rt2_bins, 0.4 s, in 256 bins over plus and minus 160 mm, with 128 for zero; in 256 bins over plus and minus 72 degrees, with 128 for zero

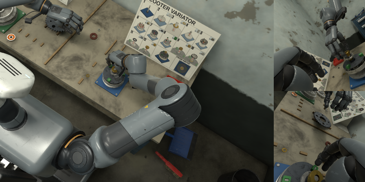R 497 -55 136, 1 0 -100, 37 93 0, 44, tips 17 17 124, 26 77 125, 6 77 125, -13 40 67. L 519 191 186, 16 -51 -84, -25 80 -54, 31, tips 17 -23 123, 26 -70 124, 6 -71 125, -15 -71 121. Base. Camera 23 -277 1106, 41 7 -91, 52 -84 17

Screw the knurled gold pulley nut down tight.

0 126 127 128 128 129 169 138 128 128 128 128 128 128 128 128 128 128 128 128 128 128 128 128 128 128 173 128 128 128 128 128 128 128 128 128 128 128 128 128 128 128
